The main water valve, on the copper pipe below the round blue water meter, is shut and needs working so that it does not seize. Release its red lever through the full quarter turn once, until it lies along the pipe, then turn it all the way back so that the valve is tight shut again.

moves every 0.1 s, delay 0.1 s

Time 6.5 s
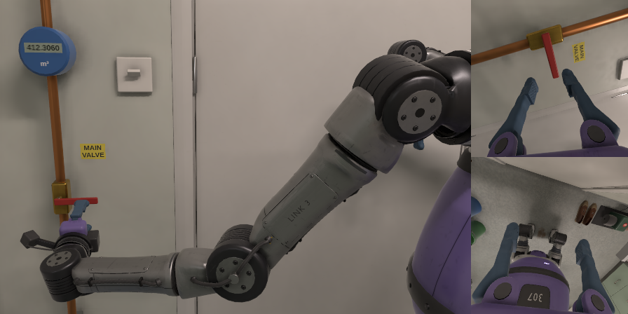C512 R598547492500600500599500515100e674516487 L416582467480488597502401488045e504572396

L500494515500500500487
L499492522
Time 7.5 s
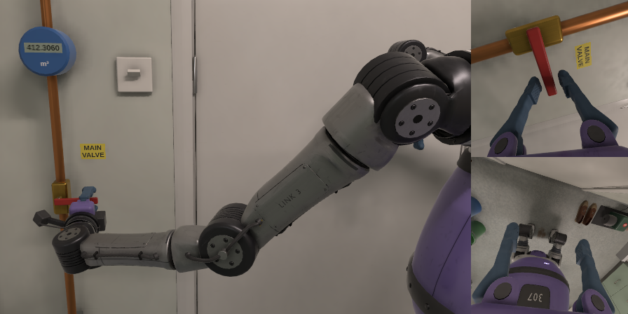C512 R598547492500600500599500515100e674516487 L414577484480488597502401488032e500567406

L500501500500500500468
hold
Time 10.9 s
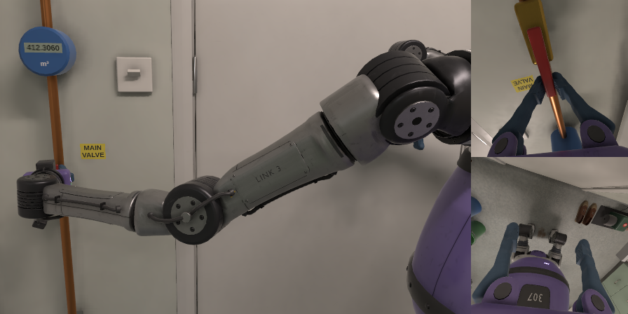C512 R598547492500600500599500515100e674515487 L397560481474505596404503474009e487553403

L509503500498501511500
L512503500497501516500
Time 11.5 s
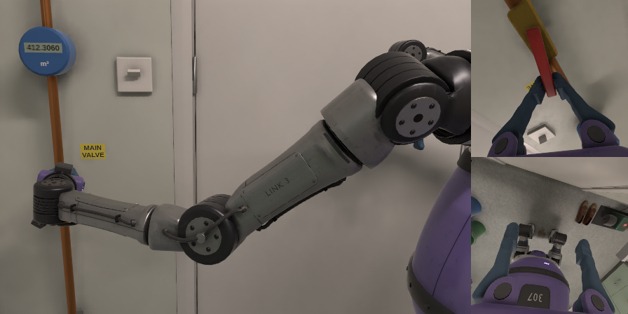C512 R598547492500600500599500515100e674515487 L403561482471501596410466473009e494562402

L511507500497501518500
L511507499497501517500
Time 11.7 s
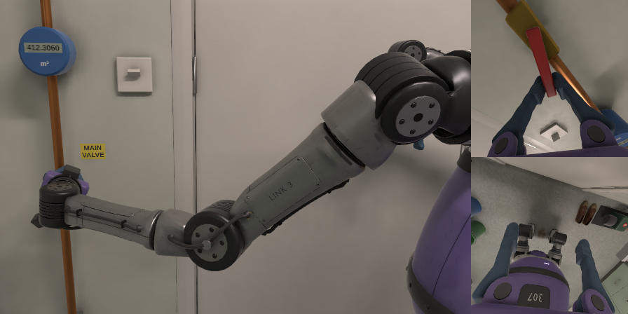C512 R598547492500600500599500515100e674515487 L405562483472499596414456474009e495563402

L510508499497501517500
L510508499497500517500
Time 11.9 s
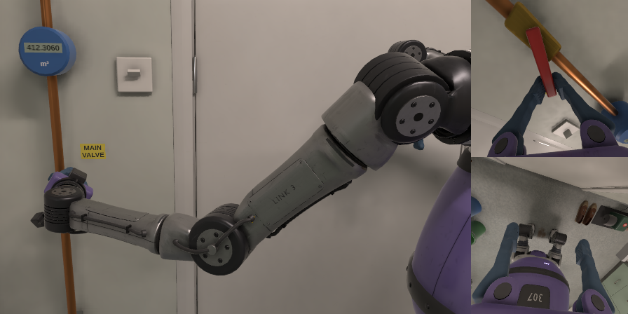C512 R598547492500600500599500515100e674515487 L407563483472497596421444475009e497565402

L510509499497500518500
L509509498497500518500
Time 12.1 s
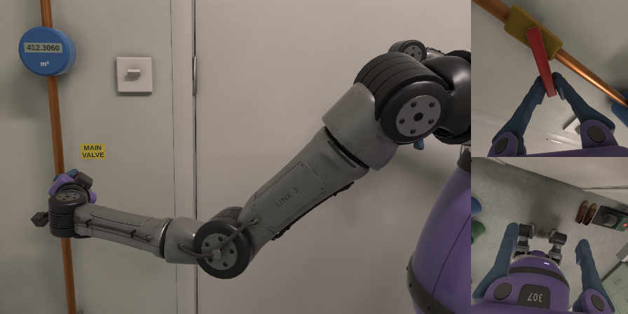C512 R598547492500600500599500515100e674515487 L409564483472495596429433476009e499566403

L509509498497501517500
L508509498497500517500
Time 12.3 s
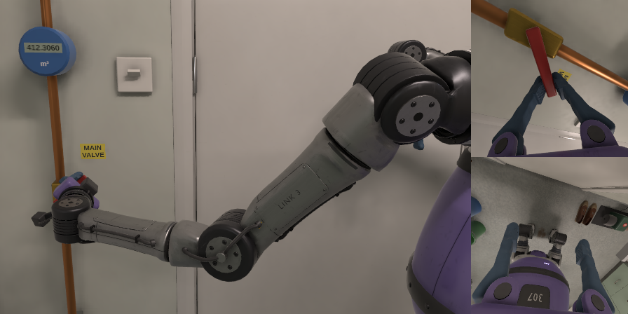C512 R598547492500600500599500515100e674515487 L411567484474493596442421478009e501568403

L508510498496500517500
L507510498496500518500
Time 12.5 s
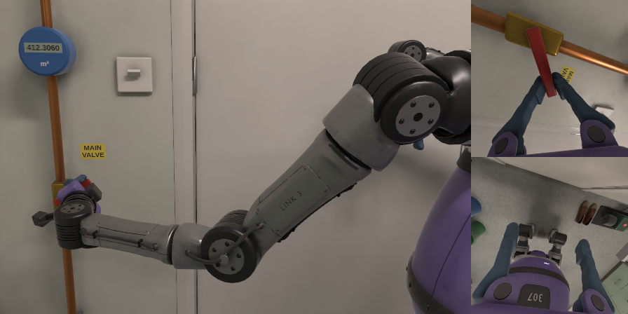C512 R598547492500600500599500515100e674515487 L412569484474492596454414480009e502569404

L506511498497500518500
L505511498497500517500
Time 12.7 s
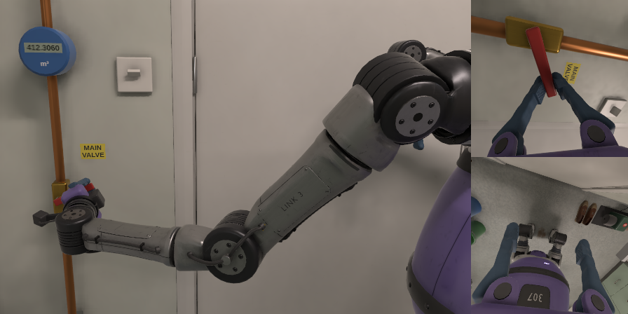C512 R598547492500600500599500515100e674515487 L413570484475491596463409482009e502569404

L504511499496500518500
L503511499496500518500
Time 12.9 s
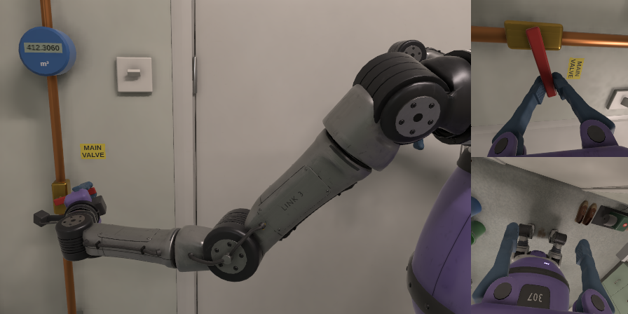C512 R598547492500600500599500515100e674515487 L414573484477489597479403484009e502568406

L502511499497500518500
L502511499497500517500
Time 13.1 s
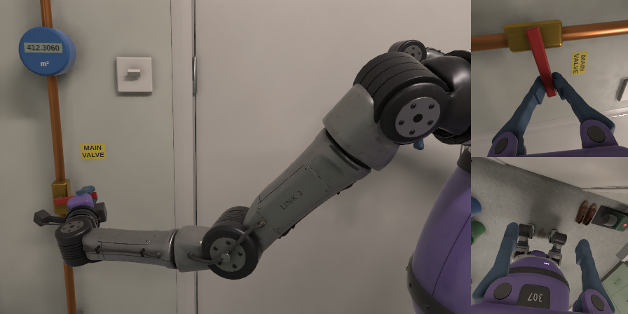C512 R598547492500600500599500515100e674515487 L414575484478488597489402486009e502568406

L501509499497500514500
L501507499497500510500
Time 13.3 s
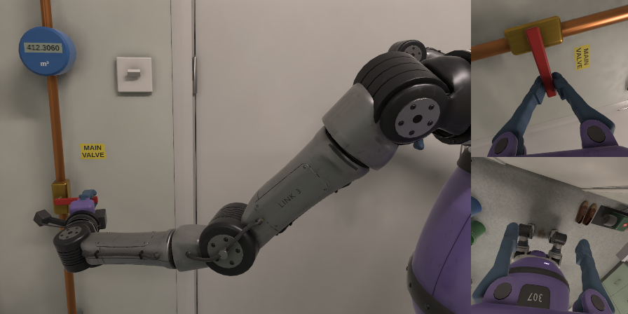C512 R598547492500600500599500515100e674515487 L414577484480487597501401487009e500567406

hold
hold
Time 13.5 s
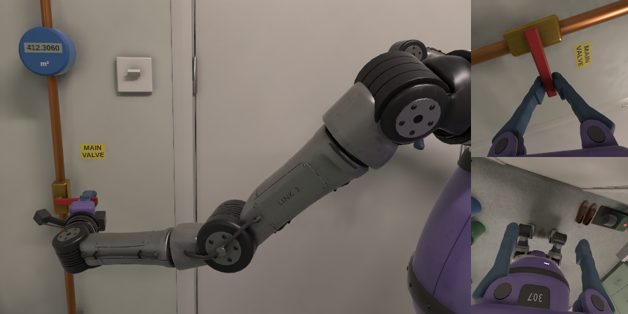C512 R598547492500600500599500515100e674515487 L414577484480487597505401488009e499565407

L501505499499500504500
hold
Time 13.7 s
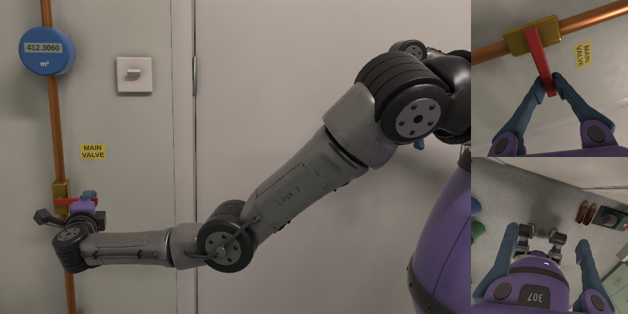C512 R598547492500600500599500515100e674515487 L414577484480487597505401488009e499565407

hold
L499501500500500500500
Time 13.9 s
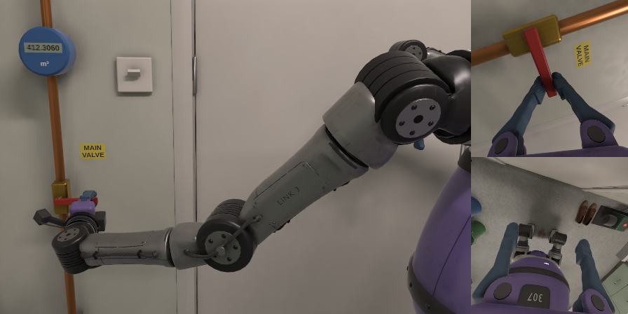C512 R598547492500600500599500515100e674516487 L414577484480487597505401488009e499565407

hold
hold
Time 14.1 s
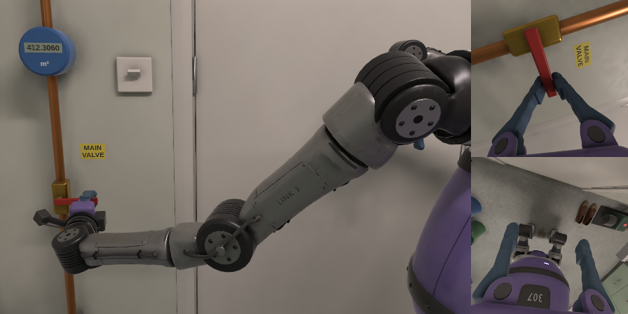C512 R598547492500600500599500515100e674516487 L414577484481487597503401487008e499565407

hold
L500501500500500500500
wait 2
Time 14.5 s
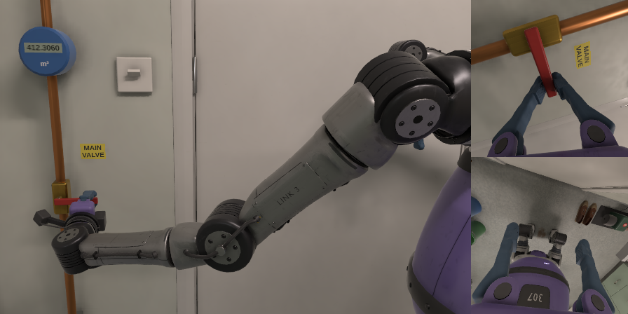C512 R598547492500600500599500515100e674515487 L414577484481486597503401487008e499565407

hold
L500500500500500500500
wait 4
L500500500500500500519
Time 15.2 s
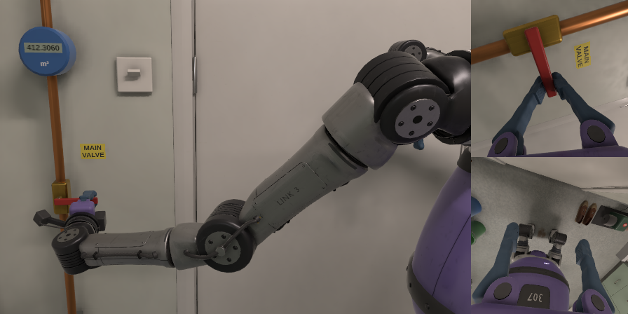C512 R598547492500600500599500515100e674515487 L414577484480486597503401487008e499565407

hold
hold
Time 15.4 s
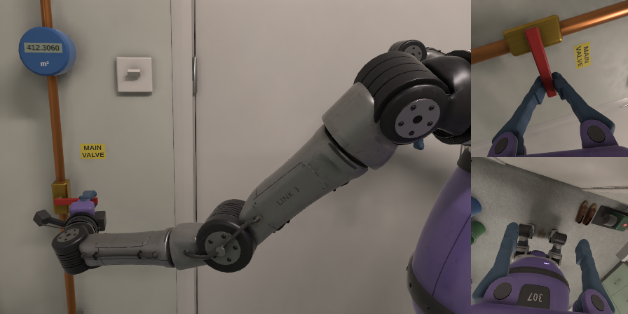C512 R598547492500600500599500515100e674515487 L414577484480486597503401487013e499565407

hold
hold
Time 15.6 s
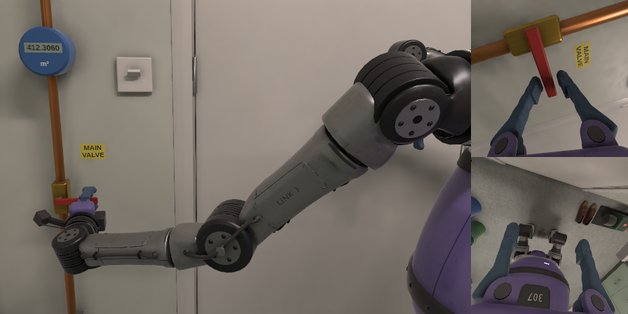C512 R598547492500600500599500515100e674515487 L414577484480486597503401487027e499565407

hold
L502503492500500500517
L503506483500500500540
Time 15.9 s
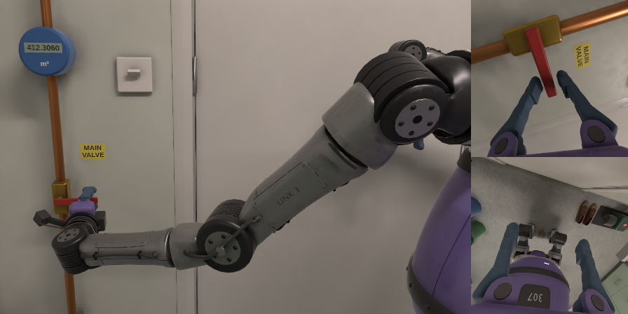C512 R598547492500600500599500515100e674515487 L415577483480486597503401487042e500566406

L505507472500500500540
L507506464500500500533
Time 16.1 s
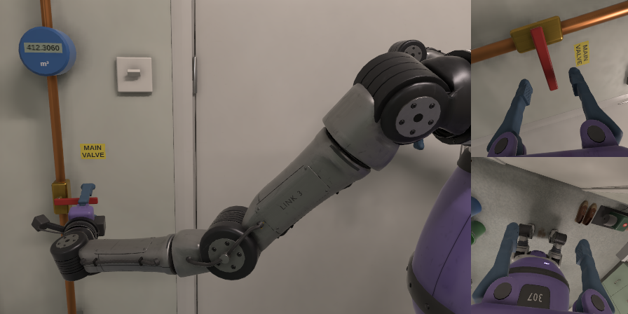C512 R598547492500600500599500515100e674515487 L415579479480486597503401487075e501567405

L509506458
L508505458
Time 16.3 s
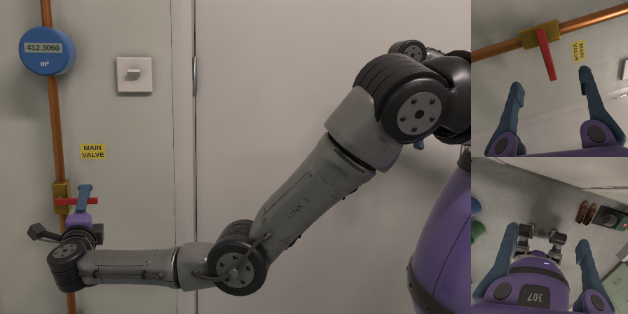C512 R598547492500600500599500515100e674515487 L418580468480487597503401487100e505573397

L507504466
L505502477
